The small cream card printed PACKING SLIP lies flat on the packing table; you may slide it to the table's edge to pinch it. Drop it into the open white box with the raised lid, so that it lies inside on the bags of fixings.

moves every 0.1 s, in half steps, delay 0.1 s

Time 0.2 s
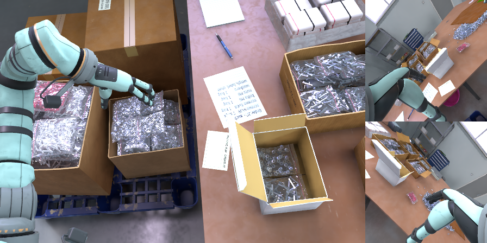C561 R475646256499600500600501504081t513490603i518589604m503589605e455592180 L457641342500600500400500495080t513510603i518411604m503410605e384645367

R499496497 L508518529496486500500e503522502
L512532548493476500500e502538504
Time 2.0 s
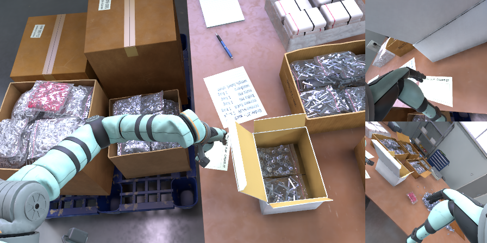C561 R475646256500600500600500504081t513490603i518589604m503589605e455591180 L498716345483598487423478440080t513510603i518411604m503410605e420695353

hold
hold
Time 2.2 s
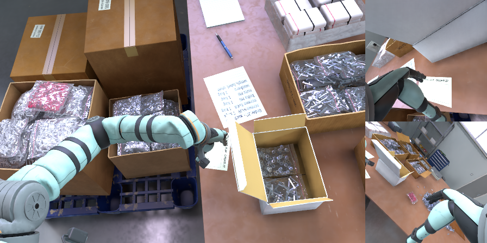C561 R475646256500600500600500504081t513490603i518589604m503589605e455591180 L499716344483598487422479441080t513510603i518411604m503410605e420695353

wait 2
L497492498
hold
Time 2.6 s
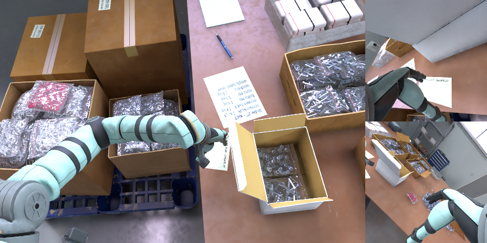C561 R475646256499600500600501504081t513490603i518589604m503589605e455591180 L499716344483598487422479441080t513510603i518411604m503410605e420695353

hold
hold
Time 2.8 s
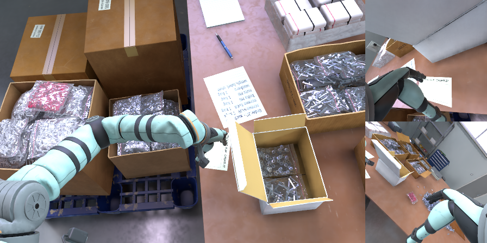C561 R475646256500600500600500504081t513490603i518589604m503589605e455591180 L498716344484598487422479441080t513510603i518411604m503410605e420695353

L499516497
L500538500
